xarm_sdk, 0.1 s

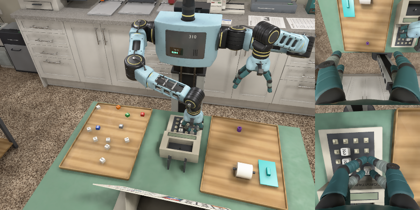R 405 95 61, -23 0 -97, 2 100 0, 0, tips 19 -6 131, 19 7 130, -19 12 130, -19 -13 130. L 357 314 300, 0 0 -100, 0 -100 0, 112, tips 19 66 131, 19 -66 131, -19 -66 131, -19 66 131. Base. Camera 1225 159 909, -73 -20 -66, -24 97 -4
right.set_servo_cartesian([404.5, 95.0, 60.8, -179.9, -13.4, 178.6])
right.set_gripper_position(0)
right.move_thumb(18.6, -6.4, 130.7)
right.move_index(18.6, 7.2, 130.3)
right.move_middle(-18.6, 11.9, 130.3)
right.move_ring(-18.6, -13.1, 129.9)
left.set_servo_cartesian([357.0, 313.7, 300.0, 179.9, 0.1, 0.0])
left.set_gripper_position(850)
left.move_thumb(18.6, 66.1, 131.0)
left.move_index(18.6, -66.1, 131.0)
left.move_middle(-18.6, -66.1, 131.0)
left.move_ring(-18.6, 66.1, 131.0)
base.move(0.0, 0.0, 0.0)

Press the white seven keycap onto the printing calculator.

right.set_servo_cartesian([404.3, 94.7, 66.2, -179.8, -13.4, 178.6])
right.set_gripper_position(8)
right.move_thumb(18.6, -10.4, 130.7)
right.move_index(18.6, 10.2, 130.3)
right.move_middle(-18.6, 12.9, 130.3)
right.move_ring(-18.6, -14.1, 130.9)
left.set_servo_cartesian([356.9, 313.5, 300.1, 179.9, 0.1, 0.0])
base.move(0.1, 0.1, 0.0)
